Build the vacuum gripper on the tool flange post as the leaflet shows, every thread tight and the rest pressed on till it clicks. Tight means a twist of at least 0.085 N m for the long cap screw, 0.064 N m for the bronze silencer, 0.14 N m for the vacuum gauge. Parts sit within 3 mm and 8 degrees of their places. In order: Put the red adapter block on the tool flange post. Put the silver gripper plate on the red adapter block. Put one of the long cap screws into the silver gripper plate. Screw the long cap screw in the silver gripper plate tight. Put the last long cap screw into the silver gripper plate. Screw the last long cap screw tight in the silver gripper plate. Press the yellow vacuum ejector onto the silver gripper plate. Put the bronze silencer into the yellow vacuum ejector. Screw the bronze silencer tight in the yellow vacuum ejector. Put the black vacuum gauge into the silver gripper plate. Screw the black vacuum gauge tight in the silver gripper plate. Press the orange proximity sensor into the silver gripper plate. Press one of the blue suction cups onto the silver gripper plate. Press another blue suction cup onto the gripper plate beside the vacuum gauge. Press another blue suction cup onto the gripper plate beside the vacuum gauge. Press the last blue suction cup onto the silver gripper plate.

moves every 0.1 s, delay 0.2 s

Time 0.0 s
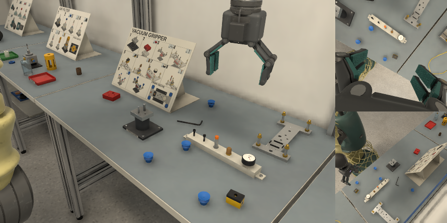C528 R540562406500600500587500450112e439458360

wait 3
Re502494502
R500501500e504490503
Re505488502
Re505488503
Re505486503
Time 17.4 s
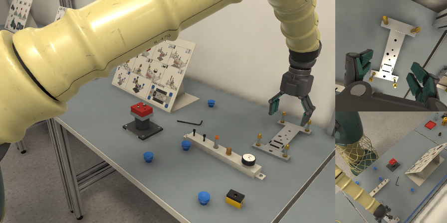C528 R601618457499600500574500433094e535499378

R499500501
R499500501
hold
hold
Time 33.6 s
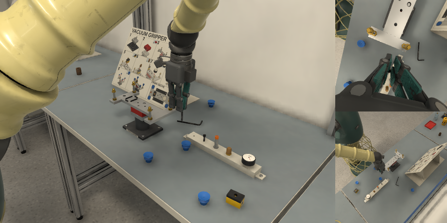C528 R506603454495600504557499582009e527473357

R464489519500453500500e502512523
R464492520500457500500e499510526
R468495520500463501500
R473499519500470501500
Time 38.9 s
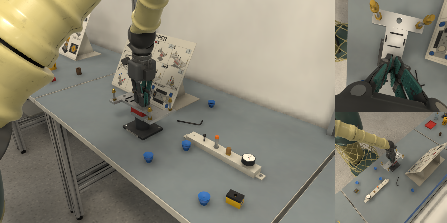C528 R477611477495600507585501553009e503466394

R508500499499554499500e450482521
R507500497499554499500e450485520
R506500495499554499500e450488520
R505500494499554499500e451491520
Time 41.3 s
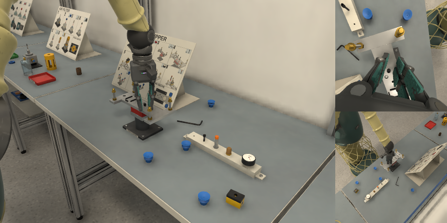C528 R480611469502600493402500481021e439454419

R506498503500454500500
R506498505500448500500
R505498507500446500500
R503498508500445500500e538499485
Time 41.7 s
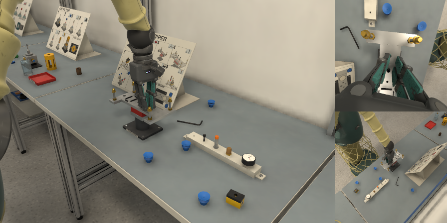C528 R482611470504600494422500438017e448453415

R502499508500444500500e541501483
R501500508500444500500e541504484
R498500508500445500500e542507483
R495500508500445500500e544509483
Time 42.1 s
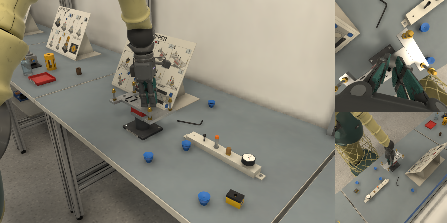C528 R484610473507600499496500400017e463452409

R494500507500444501500e545513482
R494499506500444501500e546516481
R493500504500445500500e548520481
R492500503500445500500e548523481
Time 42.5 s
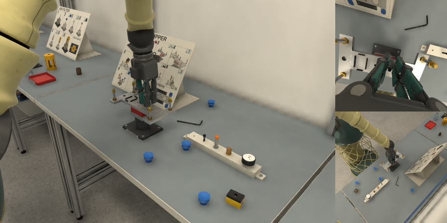C528 R482610476505600505573500432017e483456402

R491500501500444500500e546527482
R491500499500444501500
R492501497500445501500
R494501496501446500500e535530486
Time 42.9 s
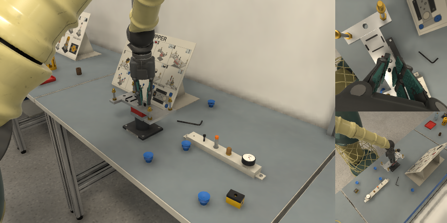C528 R479610478500600507599499512017e503467393

R494501495500447500500e532529487
R495500493500447501500e527528489
R496500492500447501500e523526490
R498500492500448500500e520524491
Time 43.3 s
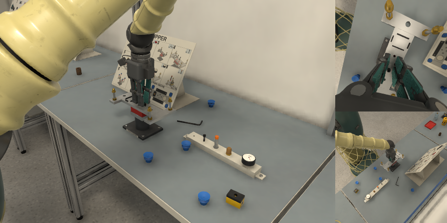C528 R476610476495600504557500582017e519479387

R500500492500449500500e517521492
R502500493500449500500e514519494
R503500493500449500500e512518495
R504500494500449500500e511516495
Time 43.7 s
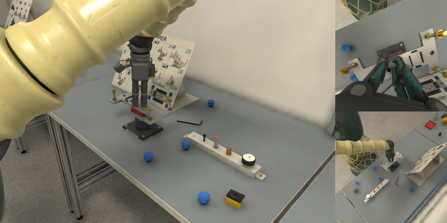C528 R475610473493600499480500598017e528490383

R505501495500449500500e509515497
R506501496500449500500e508514497
R506501497500449500500e507513497
R506500498500453500500e505510498
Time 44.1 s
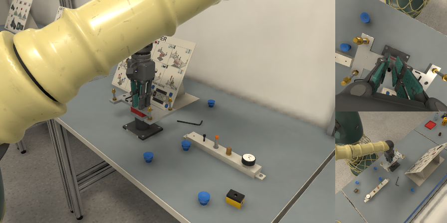C528 R477610470496600494417500555017e533497381

R505501499500465500500e504507498
R503501500500479500500e502505500
R501500501500491500500
hold
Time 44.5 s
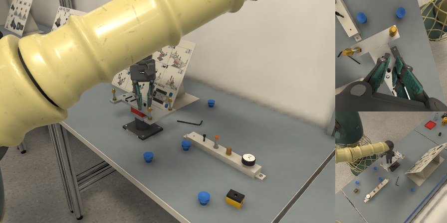C528 R480611469500600493400500490017e536502379

R499499500500500499500
hold
R500500500500500500500
R500500500
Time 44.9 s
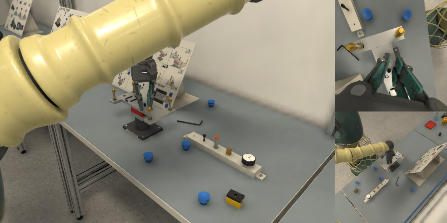C528 R480611469501600493402500482017e536502380

hold
hold
R499499500500500500483
R500499500500502500500
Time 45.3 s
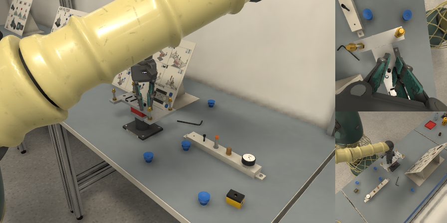C528 R480611469501600493402500482017e536502380

R499500500500508500500
R497500500500517500500
R495500500500532500500e497495502
R493500501500546500500e496493502
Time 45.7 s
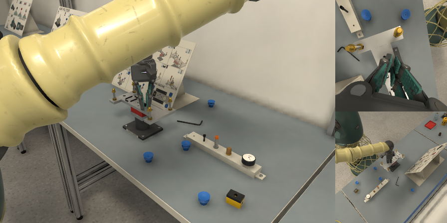C528 R480611469501600493401500487008e535502380

R493500503500551500500e494490503
R493500504500551500500e492488504
R494500506500551500500e491486505
R494500507500551500500e490485506
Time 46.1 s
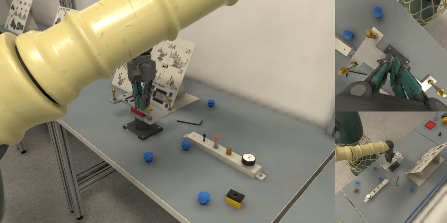C528 R478611469497600494412500548008e534498381

R495501507500550500500e488484506
R497501507500550500500e487482505
R499501507500551500500e485481506
R500501508500552500500e483478508
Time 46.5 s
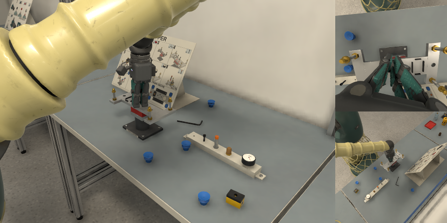C528 R475611472493600498472500596008e529491383

R502501507500553500500e480476509
R504501506500554500500e476474509
R505501505500553500500e472473511
R506501504500553500500e468472513
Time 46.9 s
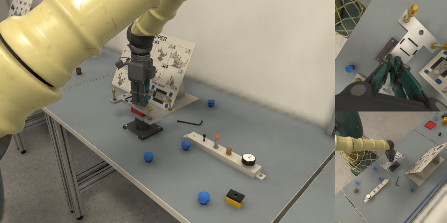C528 R476611475494600503549500587008e521482386

R506501502500554499500e464471516
R507501501499555499500e459471518
R507500499499555500500e454471519
R506500497499556499500e451474520
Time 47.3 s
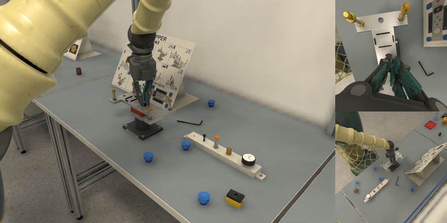C528 R479611478498600508597500522008e508470391

R506500496499556499500
R505500494499556499500
R504500493499556499500e451484521
R502501492499555499500e454488520
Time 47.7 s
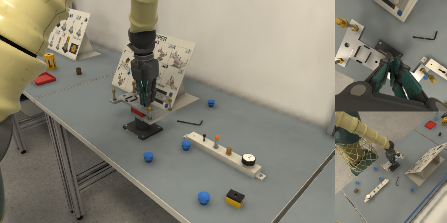C528 R482611477503600506580501441008e489459399

R500501491499555499500e455491519
R499501491499556500500
R497501491499556500500
R495501492499555500500
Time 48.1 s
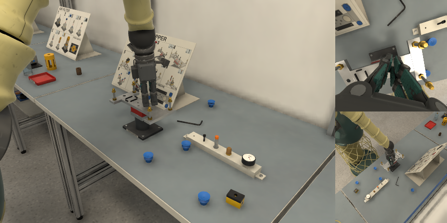C528 R484611474507600501507501400008e469453407

R494501493499555499500e462501516
R493501494499554500500
R494501496499549500500
R495501498499536500500
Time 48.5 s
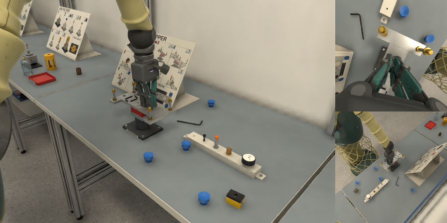C528 R483611470505600496429501430008e452452414

R496501499499522500500
R498501499499510500500
hold
R500501500500500500500
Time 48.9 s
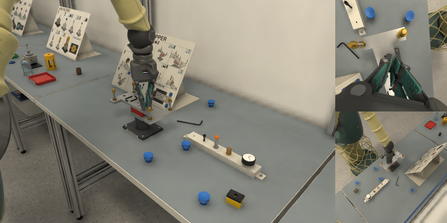C528 R481611469501600493402500479008e442453418

hold
hold
R500501500500499500514
R500501500500498500508
R501501500499491500500
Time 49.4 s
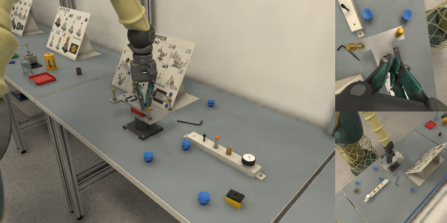C528 R480611469501600493402500482008e441453418

R502500501499482500500
R504499502500468500500e521497491
R505499503500454500500e531496487
R506500505500447500500
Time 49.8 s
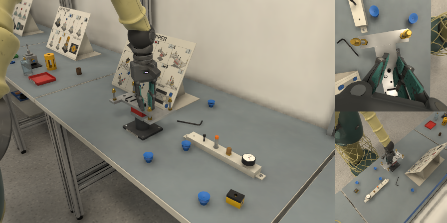C528 R481611469503600493407500462020e443453418

R505499507500445500500
R503499508500445500500
R502499508500444500500e541503484
R501500508500444500500
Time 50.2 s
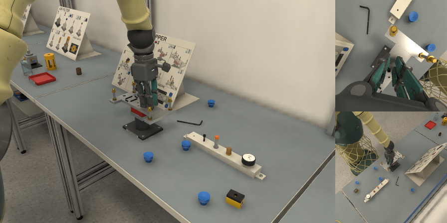C528 R484611472507600497464500407016e457452412

R499501508500445501500
R496500508500445501500
R494499507501444500500e546514480
R493499505501444500500e549518479
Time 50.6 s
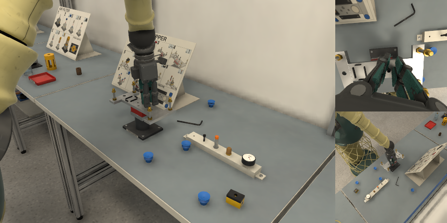C528 R483611475506600503548500412016e475455405

R493500503500445500500e548521481
R492500502500445500500e546524482
R490501501500445500500e544528482
R491500499500446501500
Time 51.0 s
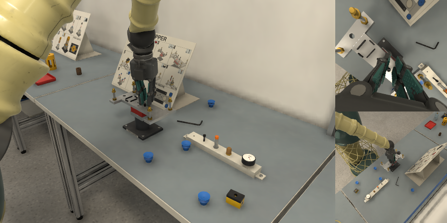C528 R481611477502600507598500479016e496462397

R492500497500446501500
R493500496500447500500
R494500495500447500500e529528489
R495500494500447500500e528529489
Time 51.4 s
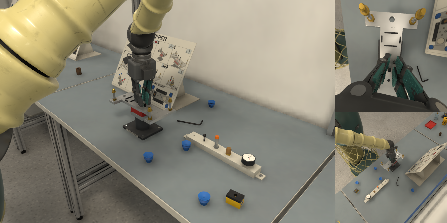C528 R477611477496600506581500559016e513474389

R497501493500447500500e524527490
R498501492500447501500e519524492
R499500492500448500500e516521493
R500499493500449500500e514519494
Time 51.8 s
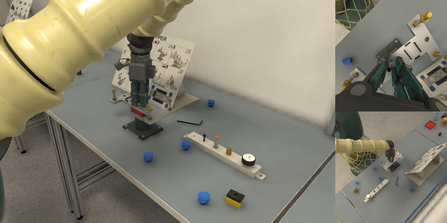C528 R475611474493600501512500599016e525486385

R502500493500450500500e512518495
R504501493500450500500e510516496
R505501494500449500500e509514496
R506500495499449500500e508513496
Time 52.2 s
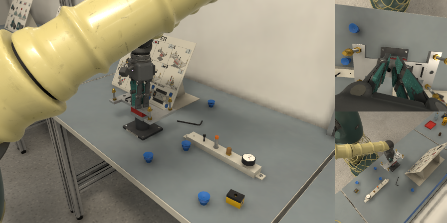C528 R476611471495600496438500579016e531495382

R507501497499449500500e506512498
R506501499500452500500e506511498
R505501500500464500500e504508499
R503500500500478500500e502504499
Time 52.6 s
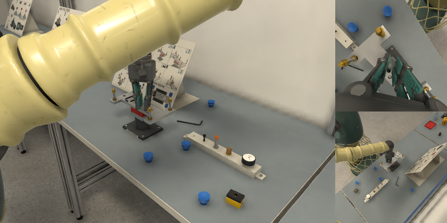C528 R479611469499600493401500512016e535501380

R501500500500489500500
hold
hold
hold
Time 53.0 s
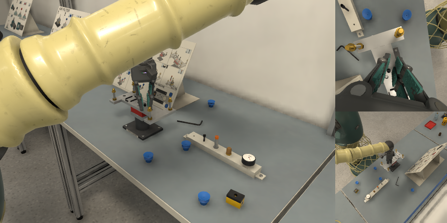C528 R480611469501600493402500482016e536503379

hold
R499500500500500500484
R499500500500502500500
R498500500500509500500
R496499500500517500500
R494499501500532500500e497494501
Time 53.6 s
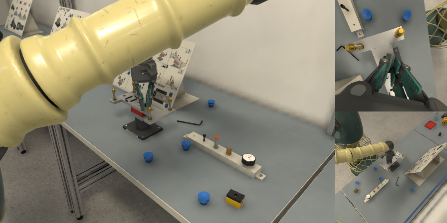C528 R480611469501600493401500483009e536503379

R492499501500545500500e495492502
R492499503500550500500e494489503
R492500504500551500500e493488504
R493500506500551500500e492487504
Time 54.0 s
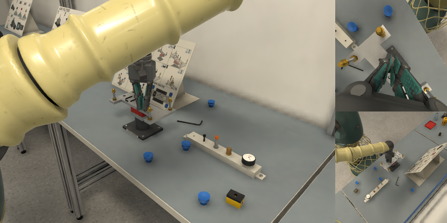C528 R478611469498600493404500529008e535500380

R495500506500551500500e491486504
R496500507500551500500e490484504
R498500507500551500500e488483505
R500500508500551500500e486481506
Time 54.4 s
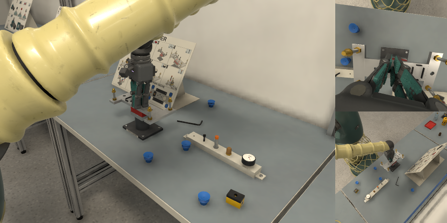C528 R476611471494600497454500589008e531494382

R502500507500552500500e483478507
R503500507500553499500e480476508
R505500506500553499500e476474510
R506499505500553499500e473472511
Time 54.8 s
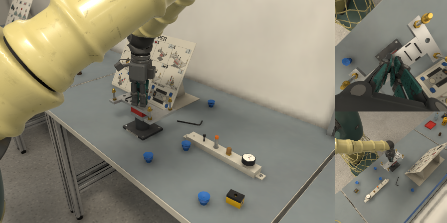C528 R475611475492600502531500595008e525486385

R507499504499553499500
R508500502499554499500
R508500500500555499500e460469516
R508500499500555499500e458472517
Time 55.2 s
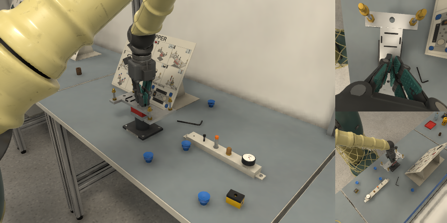C528 R478611478496600506591501542008e514475390

R507500497499556499500e453473519
R506500495499556499500
R505500493499555499500
R504500492499556499500
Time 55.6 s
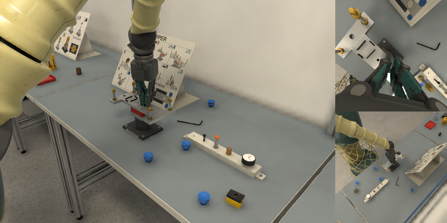C528 R481611478502600507591501459008e496463397

R502500491499556500500e455487519
R500500491499556500500e459491518
R498500491498555500500e458493518
R496500491498555500500e459496517
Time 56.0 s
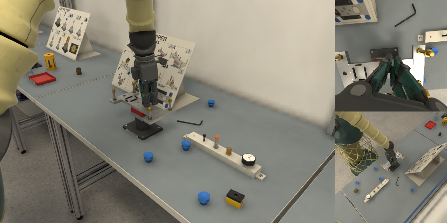C528 R484611475506600503528501404008e476455405

R494500492499556499500e460498516
R493501493499555499500
R492501495499553500500
R492501497499549500500
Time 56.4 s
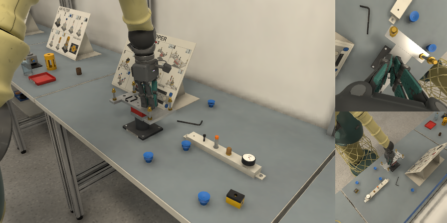C528 R483611471506600497445500417008e459452411

R494501498500536500500e478502509
R496501500500522500500e489502505
R498500500500511500500e495501503
hold
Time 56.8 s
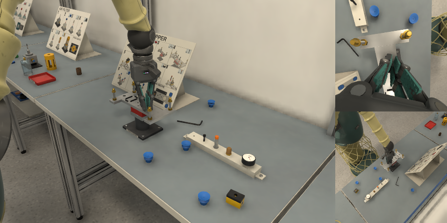C528 R481611469502600494404500473008e445453417

hold
R499500501500499500515
R499500501500499500508
R500501501500497500500
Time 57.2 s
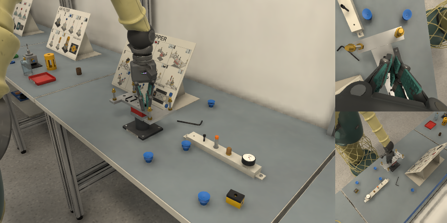C528 R480611469502600493402500483008e444453417

R501501501499491500500
R502499501500482500500
R504499502500468500500
R506499503500455500500
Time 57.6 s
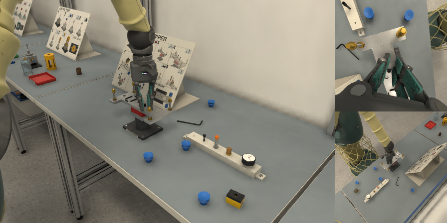C528 R481612469502600493403500476016e445453417

R506499505500447500500e535499486
R506499506500445500500e539500484
R504499507500445500500e538502485
R501500508500444500500
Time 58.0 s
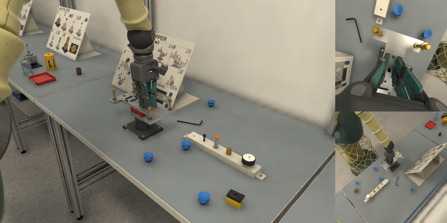C528 R483611471506600495436500423016e456452413

R499501509500444500500
R497500509500445500500e542510484
R496499508500445500500
R496500507500444500500
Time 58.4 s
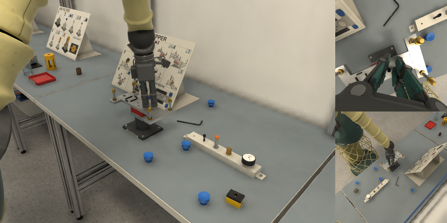C528 R484611474507600501518500402016e472454406

R494500505500445501500
R492500503500445501500e548523480
R491501501500444500500e547527481
R491501500500444500500e544529482
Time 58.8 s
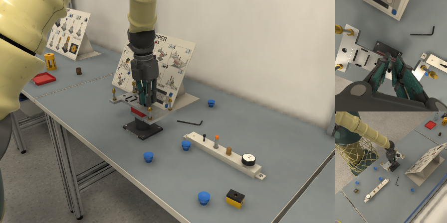C528 R482611477504600506586500449016e492460398

R491500499500446500500e539529484
R492500497500447500500e535529485
R493500496500447501500e532528486
R494500495500447501500e528527488
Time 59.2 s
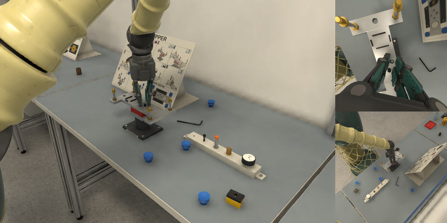C528 R478611477498600506595500532016e511473391

R496500494500448500500e525526489
R496500493500449500500e521524491
R498500492500449500500e518522492
R499500492500449500500e515520493
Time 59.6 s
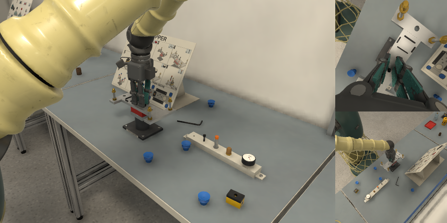C528 R476611475494600503542500591016e524485385

R501500492500449501500e513519494
R502500493500449501500e511517495
R504501494500449500500e510516496
R505500495500449500500e508515497
